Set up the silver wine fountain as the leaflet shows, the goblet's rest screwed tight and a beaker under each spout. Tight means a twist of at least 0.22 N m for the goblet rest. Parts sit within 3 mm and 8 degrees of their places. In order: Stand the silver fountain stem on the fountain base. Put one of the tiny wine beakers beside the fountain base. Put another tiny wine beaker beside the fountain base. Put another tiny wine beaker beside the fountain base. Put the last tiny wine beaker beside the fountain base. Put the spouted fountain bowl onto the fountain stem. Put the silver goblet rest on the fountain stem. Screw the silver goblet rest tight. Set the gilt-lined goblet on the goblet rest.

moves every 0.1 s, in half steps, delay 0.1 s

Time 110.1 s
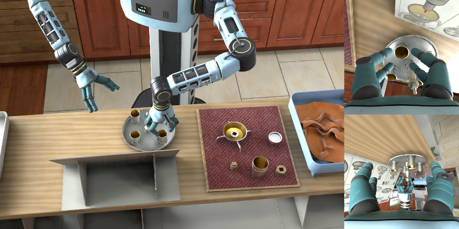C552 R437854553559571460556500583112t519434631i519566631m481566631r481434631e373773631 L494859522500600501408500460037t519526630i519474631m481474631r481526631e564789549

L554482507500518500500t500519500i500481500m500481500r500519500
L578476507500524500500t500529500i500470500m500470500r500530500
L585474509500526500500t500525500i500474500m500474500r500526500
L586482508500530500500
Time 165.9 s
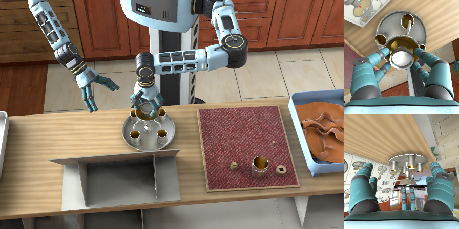C552 R437854553559571460556500583112t519434631i519566631m481566631r481434631e373773631 L481843534499600500408499539049t519532631i519468631m481468631r481532630e556784547

L501498503498424499500
L499498502
hold
L502500501500498500500
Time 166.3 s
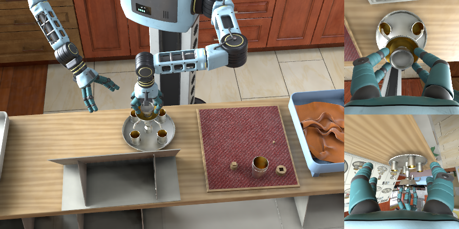C552 R437854553559571460556500583112t519434631i519566631m481566631r481434631e373773631 L481843534500600500400500497049t519532631i519468631m481468631r481532630e556783547

hold
hold
L501498503
hold
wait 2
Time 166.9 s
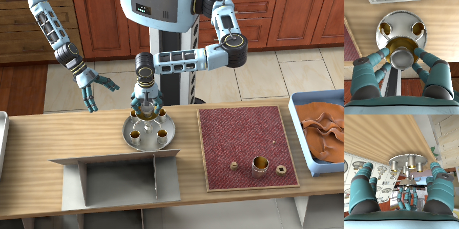C552 R437854553559571460556500583112t519434631i519566631m481566631r481434631e373773631 L481843534500600500400500496049t519532631i519468631m481468631r481532630e556783547

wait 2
L501498503t500495500i500505500m500505500r500496500
hold
Li500505500
Lt500496500i500505500m500505500r500496500
Lt500496500i500505500m500505500r500496500
